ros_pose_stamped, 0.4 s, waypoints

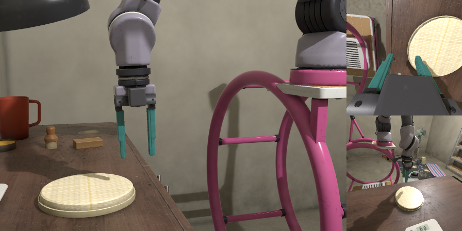R 304 -613 94, 0 4 -100, 0 -100 -4, 48. Camera 1027 -731 275, -95 26 -15, 26 97 0
pose: {position: {x: 0.3044, y: -0.6126, z: 0.0936}, orientation: {x: -1.000, y: -0.001, z: 0.001, w: 0.019}}
gripper: {position: 0.0484}

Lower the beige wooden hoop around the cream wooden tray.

pose: {position: {x: 0.2876, y: -0.5819, z: 0.1445}, orientation: {x: -1.000, y: 0.000, z: -0.002, w: 0.010}}
gripper: {position: 0.0800}
